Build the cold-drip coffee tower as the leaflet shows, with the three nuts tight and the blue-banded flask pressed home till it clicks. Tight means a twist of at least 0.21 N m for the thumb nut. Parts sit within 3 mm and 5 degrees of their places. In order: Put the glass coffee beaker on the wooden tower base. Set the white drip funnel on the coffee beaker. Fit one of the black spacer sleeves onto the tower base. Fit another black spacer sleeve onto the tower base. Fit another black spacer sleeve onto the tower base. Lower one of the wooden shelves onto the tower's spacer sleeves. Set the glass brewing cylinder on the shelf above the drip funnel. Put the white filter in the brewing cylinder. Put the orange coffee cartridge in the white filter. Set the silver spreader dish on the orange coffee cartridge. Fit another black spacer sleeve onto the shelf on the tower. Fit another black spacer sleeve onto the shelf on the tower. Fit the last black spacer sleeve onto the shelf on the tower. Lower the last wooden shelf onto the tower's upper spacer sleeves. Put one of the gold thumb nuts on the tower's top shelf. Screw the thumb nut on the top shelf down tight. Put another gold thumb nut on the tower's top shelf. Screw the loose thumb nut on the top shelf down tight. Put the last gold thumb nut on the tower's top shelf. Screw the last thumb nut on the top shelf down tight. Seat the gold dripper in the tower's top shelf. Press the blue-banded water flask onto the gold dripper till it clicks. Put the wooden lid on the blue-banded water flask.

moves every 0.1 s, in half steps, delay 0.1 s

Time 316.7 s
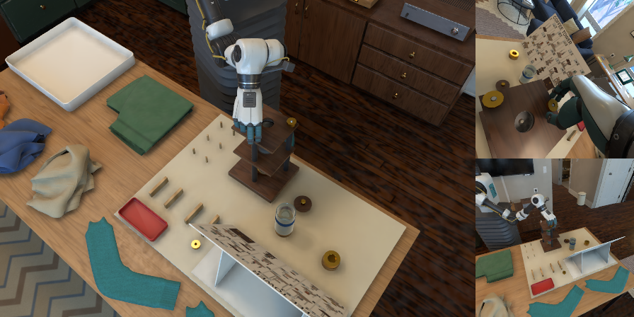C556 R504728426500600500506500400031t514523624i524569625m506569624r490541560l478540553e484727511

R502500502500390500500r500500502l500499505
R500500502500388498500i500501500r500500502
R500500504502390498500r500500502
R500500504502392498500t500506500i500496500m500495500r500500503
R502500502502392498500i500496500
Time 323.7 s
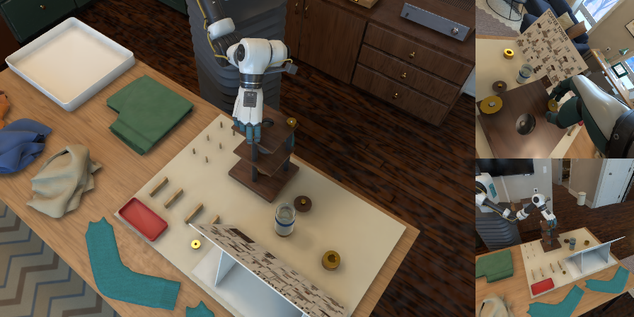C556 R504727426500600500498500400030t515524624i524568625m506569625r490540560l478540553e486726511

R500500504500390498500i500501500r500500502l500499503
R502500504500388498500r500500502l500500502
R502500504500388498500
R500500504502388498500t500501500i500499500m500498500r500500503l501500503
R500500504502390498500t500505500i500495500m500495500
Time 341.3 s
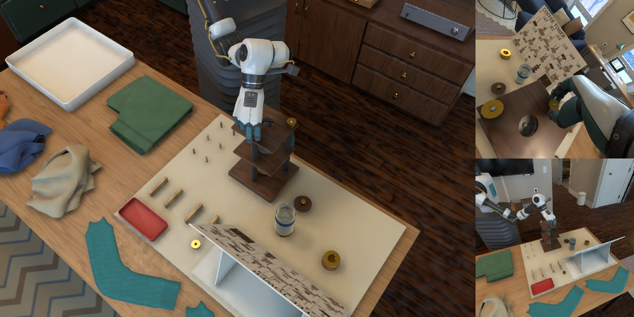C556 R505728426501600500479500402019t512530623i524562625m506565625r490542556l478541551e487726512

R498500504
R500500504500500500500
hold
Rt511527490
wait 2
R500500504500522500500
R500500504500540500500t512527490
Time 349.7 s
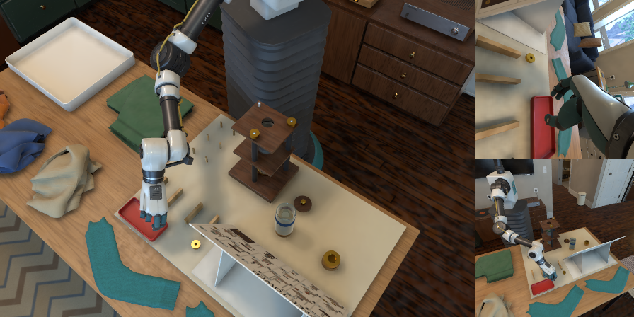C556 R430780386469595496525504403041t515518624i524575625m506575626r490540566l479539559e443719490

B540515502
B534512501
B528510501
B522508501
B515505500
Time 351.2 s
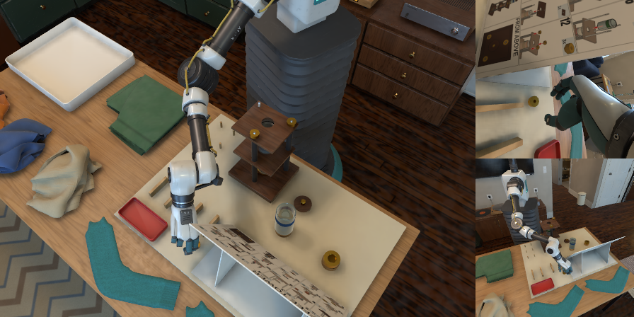C556 R453781369477597497529503404041t515518624i524575625m506575626r490540566l479539559e464718472

R518518505507490472500
R516514505505492474500
R514510502503496482500
R506504502
hold
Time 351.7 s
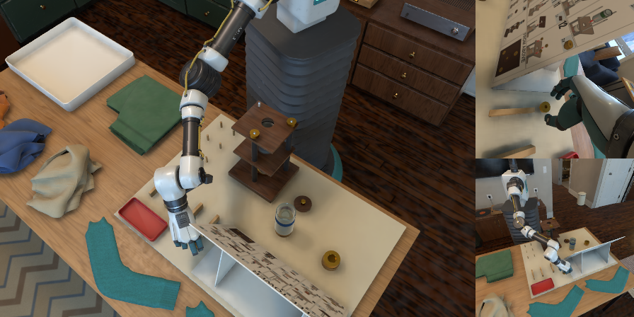C556 R458786370500600500535500406041t515518624i524575625m506575626r490540566l479539559e466716467

hold
hold
hold
R504516502
R504534502
R506540500
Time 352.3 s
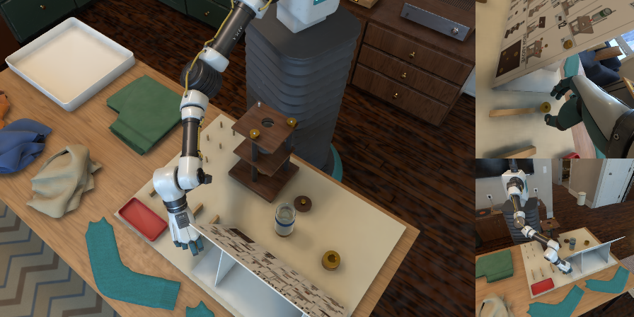C556 R458787371500600500535500407041t515518624i524575625m506575626r490540566l479539559e467716467

R504534500
R502520502
R502508502
hold
Rt500505500i500496500m500495500
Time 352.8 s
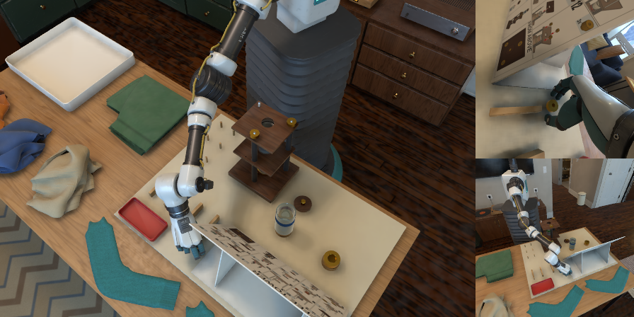C556 R458794370501600500535500407041t515518624i524575625m506575625r490540566l479539559e474718463

hold
Rt500505500i500495500m500495500
Rt500504500i500496500m500495500
R504500502t500504500i500496500m500495500
Rt500504500i500496500m500495500
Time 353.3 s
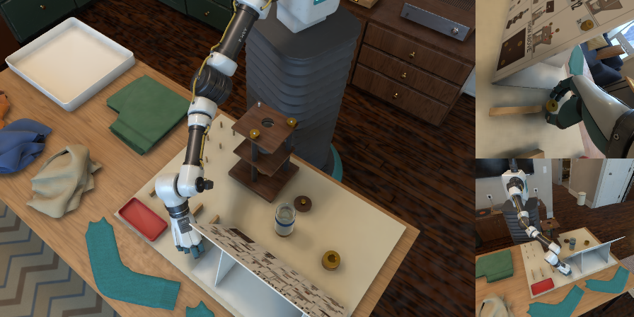C556 R458794370501600500535500407031t515523624i524570625m506569625r490540566l479539559e474718462

Rt500505500i500496500m500495500
Rt500505500i500496500m500495500
Rt500501500i500495500m500497500
Ri500495500m500500499
Rt500506499i500499500m500497499
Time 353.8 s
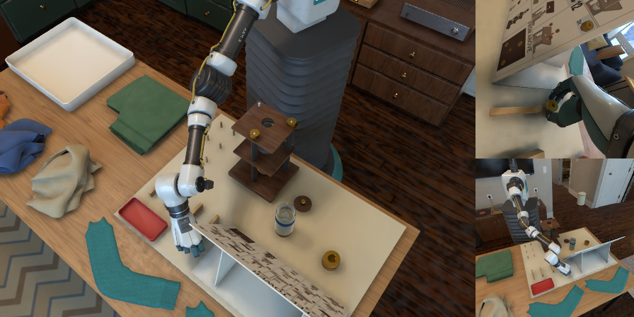C556 R458793370500600500535500407023t515525625i524564626m506563626r490540566l479539559e474718463

Rt501514497i499497499m500494498r500500498l500501499
Rt501517496i499496498m500493498r500500497l501500497
Rt501515496l501501497
Rt501515496i499494498m500492497r500500497
R502496502i499493498r500500497l501500498
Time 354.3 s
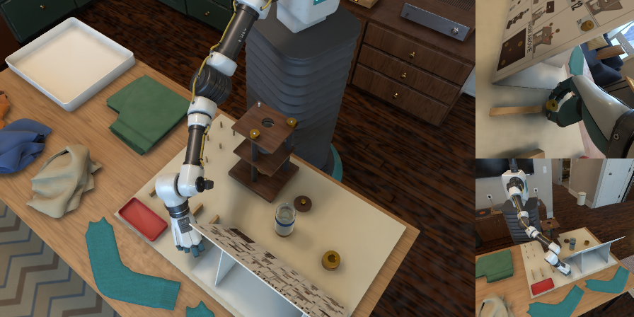C556 R458794371500600500535500406021t515528625i524564625m506563626r490540563l479540556e474718463

R498470500504502500500l500500498
R494442500508506500500r500500497l500500498
R492432500512510498500t501516496m499491497l500500498
R492438500514512496500i499493498r500501497l500501498
R494460498510510498500t501517495i499492498m499490496l500501498
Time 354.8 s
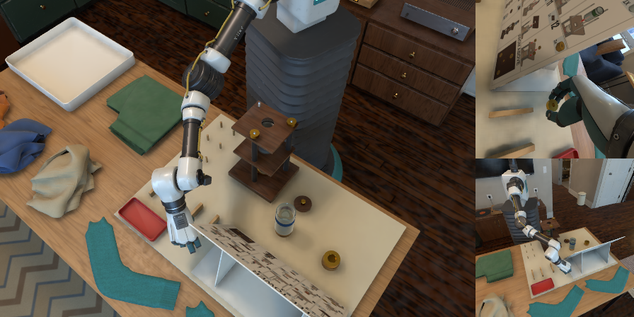C556 R456782370501600506531506405020t515528625i524563625m506563626r491540559l479540553e468715465

Rt501518495
Rr499501499l500501499
Rl500501499
Rr499501499
B500502496
B501506490
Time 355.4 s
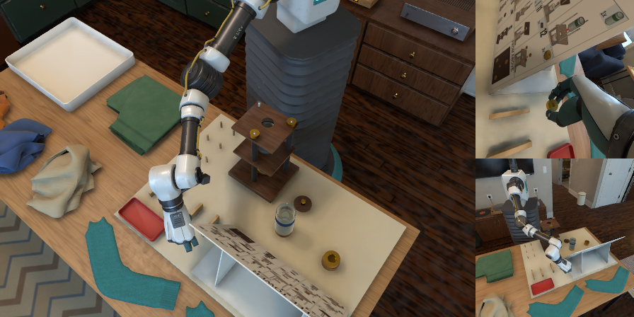C556 R456779370502600510528509404020t516528625i524563625m505562626r490542557l478542551e468713464

B502511482
B502515474
B503519468
B504523461
Rt500518495i498491497r500501499 B505526454
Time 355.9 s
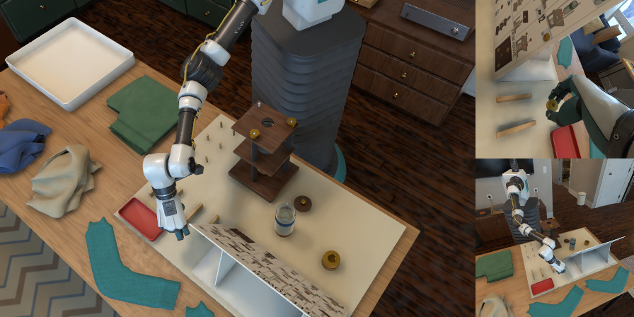C556 R448779381503600509520509402020t516528625i524563625m505562626r490542556l478542551e467713474

B505530447
B506533443
B507536438
R494502501500500498500 B508539432
B507541427
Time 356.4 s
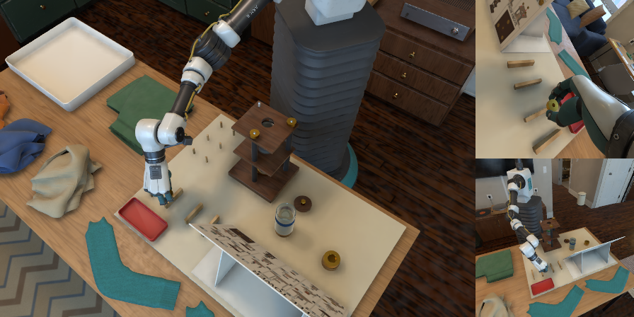C556 R436778411504600509500509400020t515528625i524563625m505562626r490543556l478542551e471713497

B508542424
B510545421
R494506483 B510546420
B510547419
R482506494 B510547418
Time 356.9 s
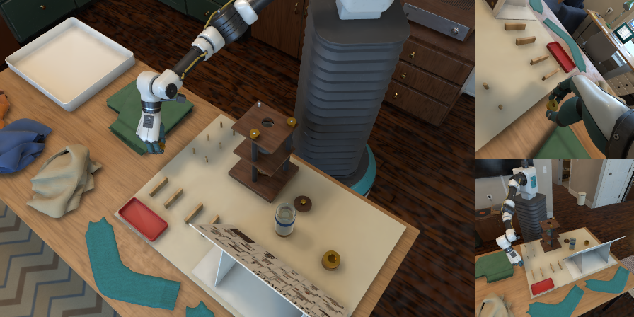C556 R425779458508599507471509405020t515528625i524563625m505562626r490543556l478542551e486713525

R475510495 B510548416
R477508493500502503500 B510548417
R480506493 B509546419
R480506495 B509545421
B509544423
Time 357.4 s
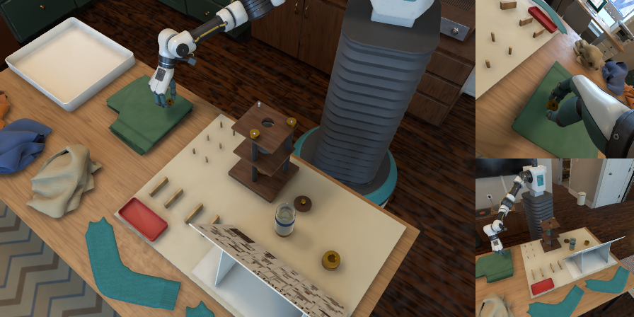C556 R429778509508600504443508418020t515528625i524563625m505562626r490543556l478542551e508712552

B509542426
B508540430
R480508502 B507538434
B506534441
B506531445
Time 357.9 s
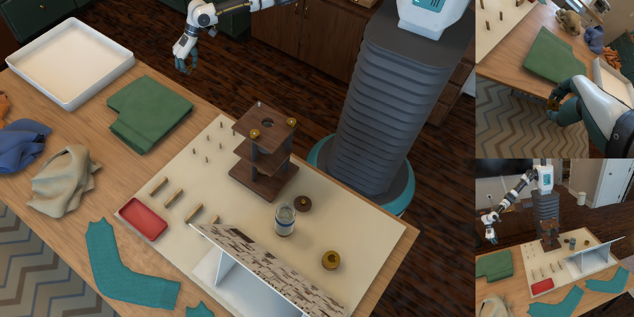C556 R446778550509600502423508437020t515528625i524563625m505563626r490543556l478542551e533712569

B505527451
B504524458
B504521465
B503516472
B502512479
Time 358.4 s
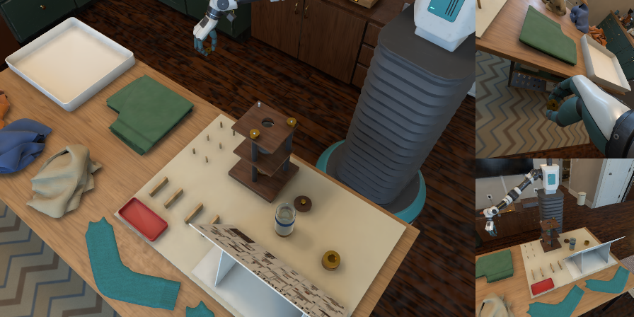C556 R462779574509600500413508452020t515528625i524563625m505563626r490543556l478542551e552712577

B501508486
hold
hold
hold
hold
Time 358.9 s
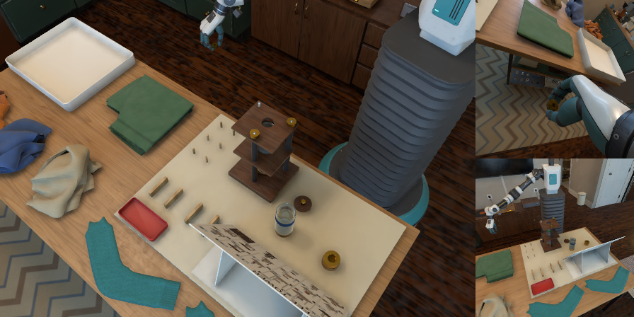C556 R467779579509600500411508456020t515528625i524563625m505563626r490543556l478542551e557712579

hold
R487488473502492500500
R490474441502482498500
R496468415503476497500
R500466406501474496500t499518495m501490496
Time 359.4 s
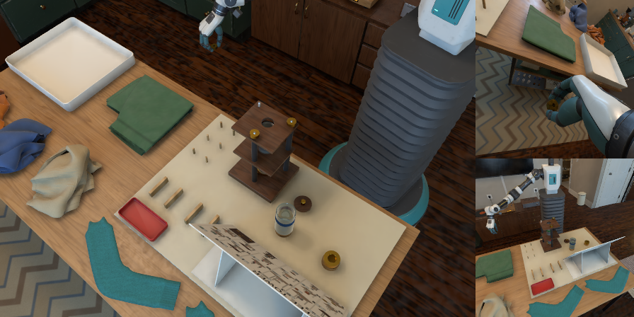C556 R467775573509600502414508450020t515528625i524563625m505563626r490543556l478542551e558713580

R505466403501476496500
R510464404501476494500
R519466404501478494500
R523468405501478496500
R527466405498480498500
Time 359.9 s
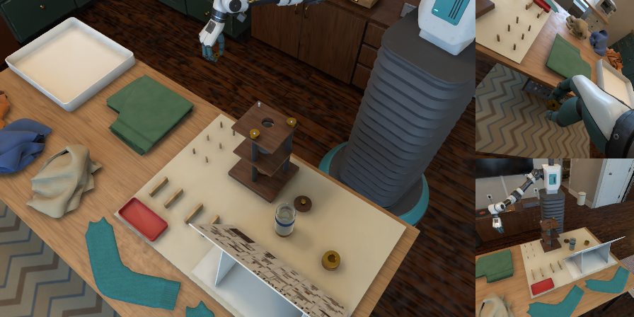C556 R472765547512599506427513433020t514528625i524562625m507563626r490543556l478542551e558717575

R526462407498482498500t501519495
R528458408498482498500
R530454408500482498500
R530452410500484500500
R527450412498486500500t502519495i498493498
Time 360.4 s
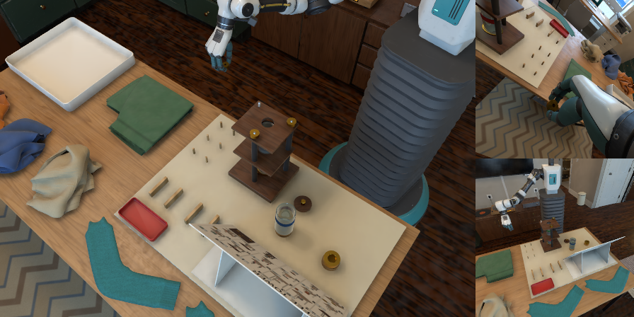C556 R481754522512599508440513421020t514528625i524562625m507563626r490543556l478542551e558721566

R528448410498486500500
R530448408498486502500
R532448411496486501500
R533446415496488501500
R532446417495488503500
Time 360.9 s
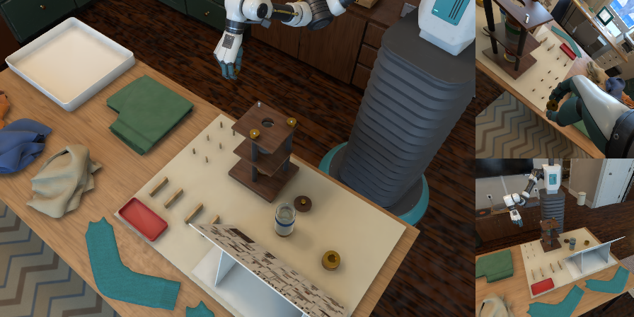C556 R490740499510599507451511413020t515528625i523563625m507563626r490543556l478542551e558724550

R533446413495488503500
R533448413495490503500
R533450413495490505500
R534458411495490505500
R532464407495488505500
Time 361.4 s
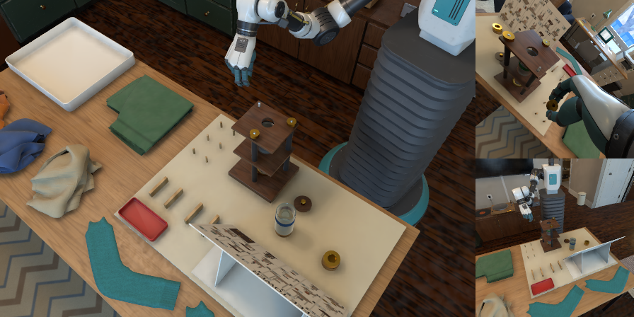C556 R500725476505600504459506409020t515528625i523563625m507563626r490543556l478542551e559722529

R530474408495490505500
R524484419497492505500
R516504446497494503500
R505518475500496502500
R500518492
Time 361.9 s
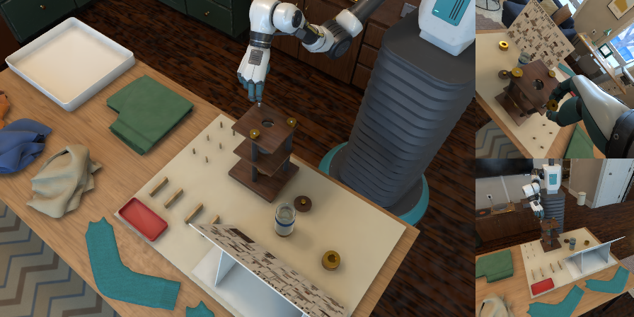C556 R508719454501600500467500406020t515528625i523563625m507563626r490543556l478542551e565719510

R497508497t502519494
hold
hold
hold
hold
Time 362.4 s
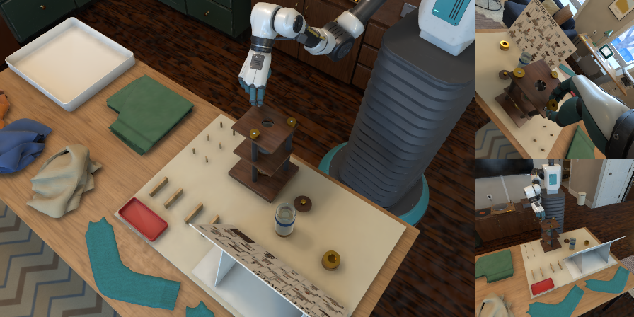C556 R508721453500600500468500405020t516528625i523563625m507563626r490543556l478542551e566720510

R492502500
R491504502
hold
hold
hold
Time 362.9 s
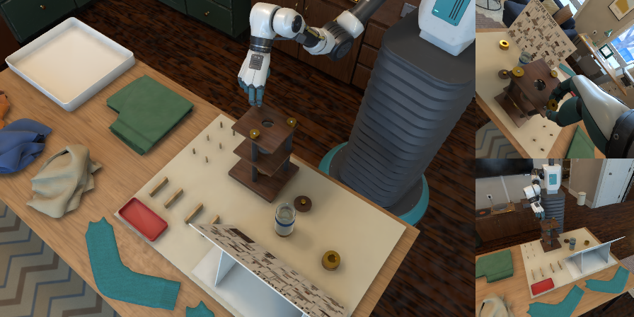C556 R508722454500600500468500405020t516528625i523563625m507563626r490543556l478542551e566720510

hold
R496506499498500502500
R496510501
R496512501
R496512499
R496514499
R496516499
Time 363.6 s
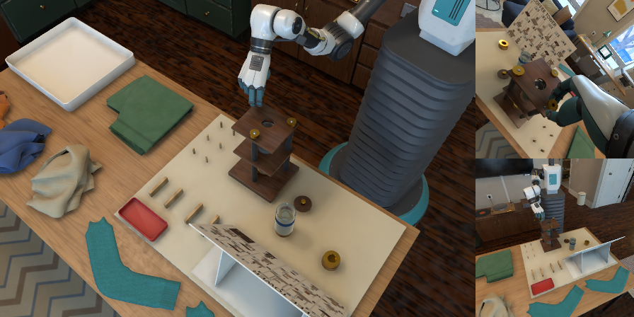C556 R508723454499600499467499405020t516528625i523563625m507563626r490543556l478542551e567721511

R496516499
R496518499
R496512499
R496508499
Rt499519494
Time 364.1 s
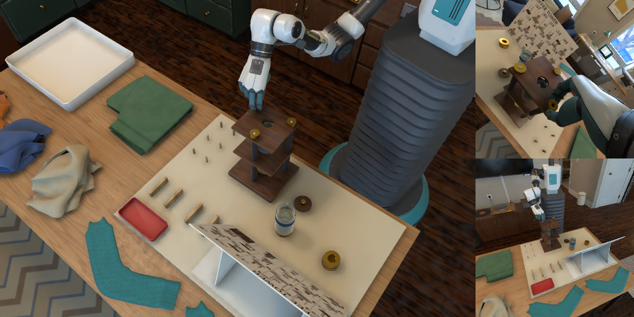C556 R508727454500600499467499405020t516528625i523563625m507562626r490543556l478542551e568723512

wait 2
Rt499518495i499493498m499491496
R496502501502508498500t499517495
R496504501502546498500
R494504499500586498500t500516496i499494498
R496502499500608500500m500492497
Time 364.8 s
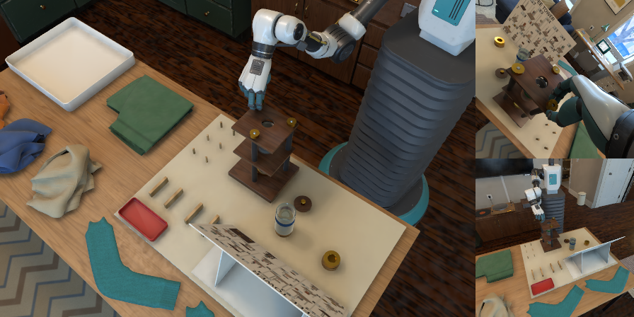C556 R508727454500600500455500411020t515528625i524563625m506562626r490543556l478542551e570724510

R496504501500612500500
R496504501502614500500
R496504501502614500500
R496504499502614500500
R496504499502614500500
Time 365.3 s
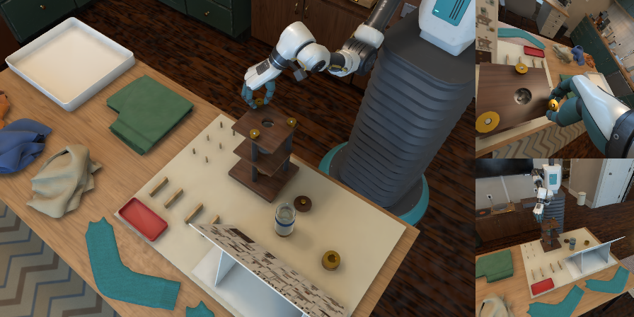C556 R508727454500600499401500489020t514527625i524563625m507563626r490543556l478542551e584723495

R496504499502610500500
R496504499502604500500t501513497i499495499m499492497
R496504499502574500500t501505499i500498500m500497499
R496506499500534498500t500499500i500501500m500501500
R496506499498480498500t500497500i500503500m501503500
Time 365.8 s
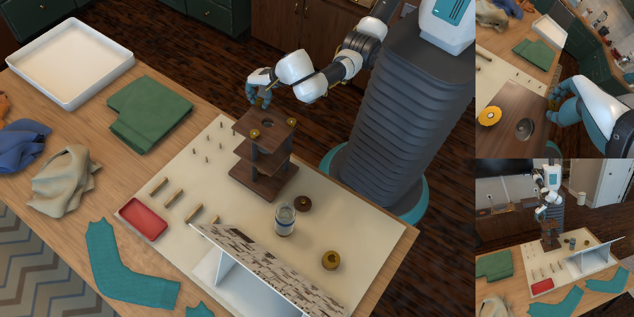C556 R508727454499600500430499572021t514527625i524563625m506563626r490543556l478542551e580707486

R498506500498432498500t501495500i500505500m500504500
R498506502500404500500t501495500i500506500m500506499r500500503l500499503
R498502502500394500500t501498500i500504500m500506499r500499503
R496502501500392500500t501501500m500503500r500498507l501498506
R494504501500388500500r500499504l500499503
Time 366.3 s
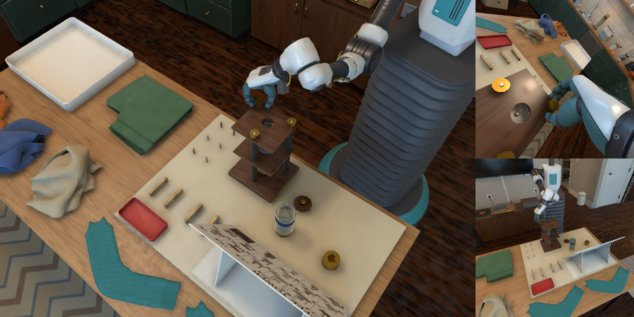C556 R508727454501600500403501523033t514522625i524569625m507570625r490542558l478541553e584719491

R494504501500390502500m500499500l500500503
R496502501500390502500r500500502l500500502
R496502499500390500500m500499500
R496502499500390498500r500500502
R496502499498390498500r500500502l501500501
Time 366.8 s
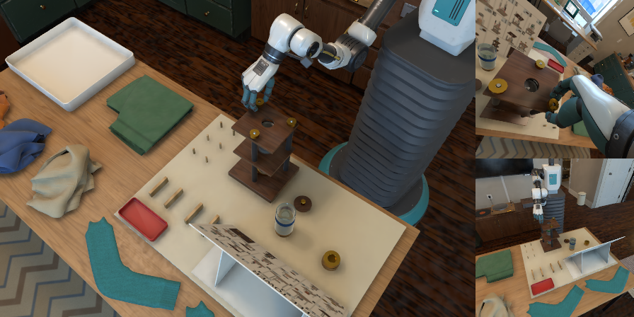C556 R508728454499600501429500430032t515524625i524570625m507571625r490541563l478540558e576726505

R494502499498390498500t500503500i500499500m500498500r500499502l501499502
R494502499500390498500t500506500i500495500m500494500
R494502501500390498500t500506500
R496502501498416498500t500506500i500495500m500494500
R496502499498454498500t500503499i500499500m500499499
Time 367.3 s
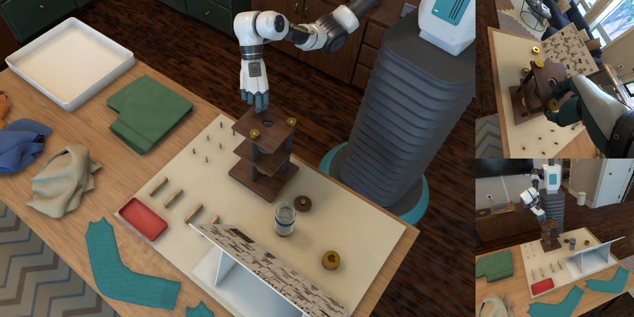C556 R508728454499600501521501402024t515527625i524566625m507566626r490540566l479539560e560713512

R494502499500510498500t501514496i499494498m499494497r500501499l500501498
R494502499500564498500t502524491i498489496m499490495r500500497l501500497
R496502499500596500500t502525491m499489495l501500497
R496502499500608502500t502526490i498488496m500489495r500500497l501500497
R497502497500610500500t502527489i498486496m500487495r500500497
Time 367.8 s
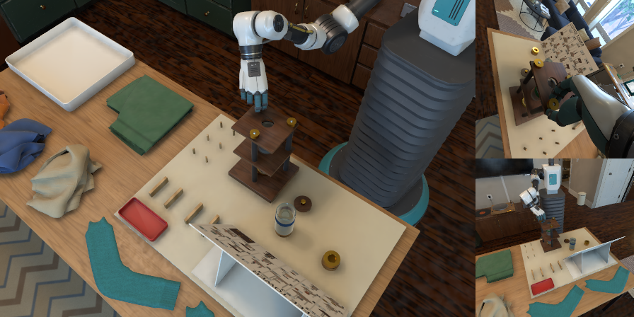C556 R508728454500600501501501400019t516530624i524565625m506564625r490540563l479539557e562717513

R495502497498610500500l500500498
R495502497500610500500m500488495r500500497l500500498
R496502499502610500500t503527490i498489496l500500498
R496502499502612500500t503525491m500490496r500501497l500501498
R494502499502612500500t503524491i498490496m499490496l500501498
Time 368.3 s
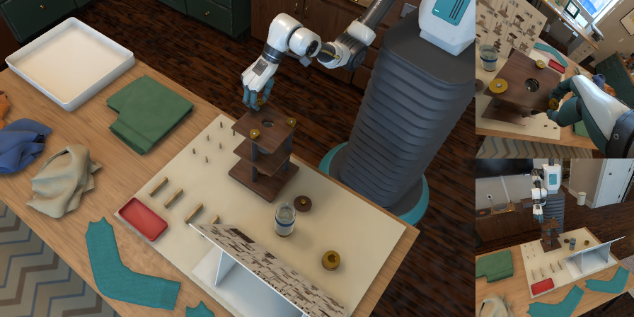C556 R508728454501600499417500445019t514530624i524564625m507563625r490540559l479539554e579726503

R494502499502612500500t503523492i498491497m499491496r500501498
R496502499502612500500t503522492r500501498l500501499
R494502499504610501500t503523492m500491497l500501499
R494500499504608501500t503524492i498490497r499501499
R496500499502588500500t502514496i499495498m500495498r500501500
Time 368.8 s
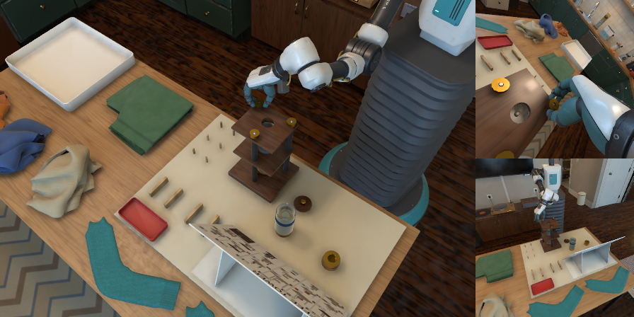C556 R508728454500600499409501541019t515529624i524564625m506563625r490541556l478541552e583717490

R496500501502552500500t501501500i500499500m500499500r500500501l500499501
R496500501500502498500t500498500i500502500m500501500
R496500501500450498500t500496500i500504500m500504500r500499500
R496502499500412500500t500497500i500504500
R498502500500398500500i500502500
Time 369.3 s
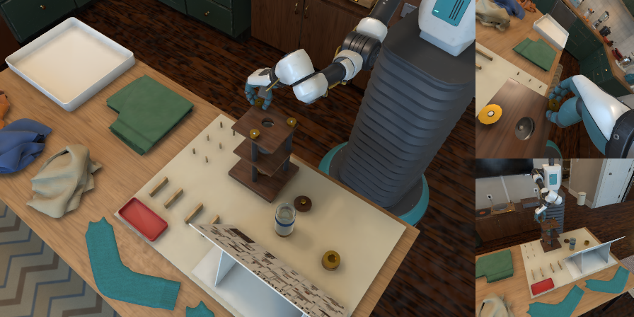C556 R508727454500600500422500562024t514526624i524566625m506566625r490541557l478540552e581711487

R496504501500392500500t501498500r500500502l501500501
R494504501500390500500i500501500m500501500r500499504l501499504
R496504501500390500500m500501500l501499503
R496502499500390500500m500501500r500499506
R496502499500390500500l500500502
